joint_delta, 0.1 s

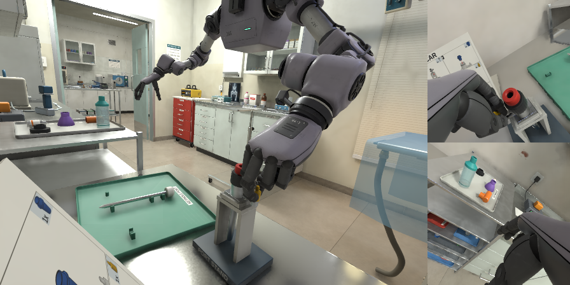R joints -41 61 132 14 -48 51, 345 -387 239, 0 0 -100, 100 0 0, 96, tips 15 -12 123, 26 105 124, 5 106 125, -16 106 122, -40 102 103. L joints 1 46 81 60 -46 -6, 480 554 162, 5 -16 -99, -100 -7 -4, 1, tips 15 -38 124, 21 -51 124, 5 -58 124, -12 -43 56, -28 -40 51. Torso joints 627. Base. Camera 735 779 327, -57 -78 -26, -82 57 7

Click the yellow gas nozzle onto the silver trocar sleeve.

R484525498487514532500 L494488496494504496499t503473487i499510496m500514494r500500500l500500500 B500500500
